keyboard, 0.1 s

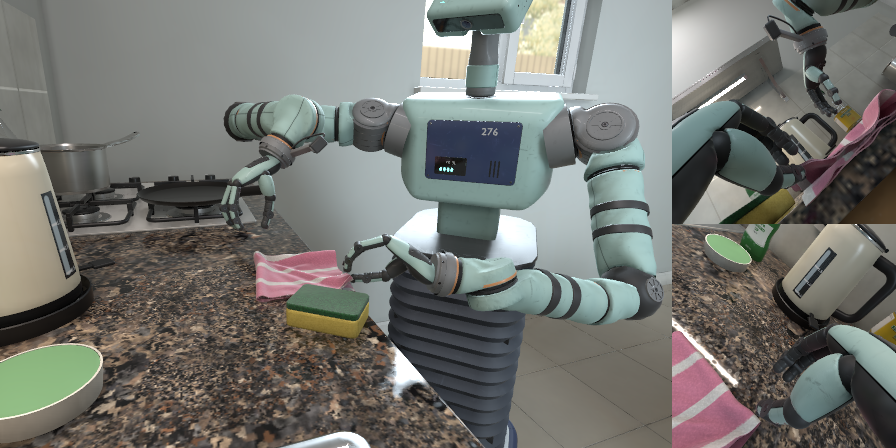R -135 184 634, 5 98 -19, -88 -5 -47, 30, tips 12 18 104, 18 61 105, 4 61 105. L 32 235 560, -89 46 4, 46 89 -2, 10, tips 13 -29 104, 18 -53 105, 3 -50 105. Camera 266, 1 28 96, 100 -2 0

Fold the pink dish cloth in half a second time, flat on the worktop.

L> d7 f1 w3 e1 j1 z11 thumb 0 4 0 index 0 -3 0 middle 0 -4 0
